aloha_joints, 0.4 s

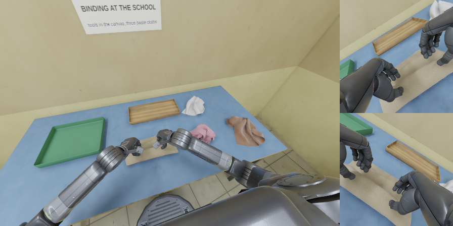R joints 16 28 -43 118 14 -72 49, 395 -63 64, 0 23 -97, 99 14 3, 24, tips 15 27 124, 21 66 126, 4 66 125, -13 67 122, -27 69 109. L joints 21 32 -51 118 14 -69 57, 393 62 62, 0 -24 -97, -99 14 -4, 24, tips 15 -27 124, 21 -66 125, 4 -67 125, -13 -67 122, -28 -69 109. Torso joints 371. Base. Camera 69 -22 663, 66 -19 -73, -27 -96 0
[0.372, 0.563, -0.890, 2.061, 0.247, -1.209, 0.990, 0.25, 0.015, -0.027, 0.124, 0.021, -0.066, 0.125, 0.004, -0.067, 0.125, -0.013, -0.067, 0.122, -0.028, -0.069, 0.109, 0.283, 0.483, -0.757, 2.057, 0.243, -1.249, 0.855, 0.25, 0.015, 0.027, 0.124, 0.021, 0.066, 0.126, 0.004, 0.066, 0.125, -0.013, 0.067, 0.122, -0.027, 0.069, 0.109, 0.371, 0.000, 0.000, 0.000]

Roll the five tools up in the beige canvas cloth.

[0.334, 0.573, -0.897, 2.100, 0.186, -1.200, 1.009, 0.66, 0.015, -0.005, 0.124, 0.021, -0.089, 0.126, 0.004, -0.089, 0.125, -0.012, -0.086, 0.122, -0.028, -0.091, 0.109, 0.242, 0.497, -0.762, 2.095, 0.192, -1.225, 0.870, 0.66, 0.015, 0.005, 0.125, 0.021, 0.089, 0.126, 0.004, 0.088, 0.125, -0.013, 0.086, 0.122, -0.027, 0.089, 0.109, 0.371, 0.000, 0.000, 0.000]
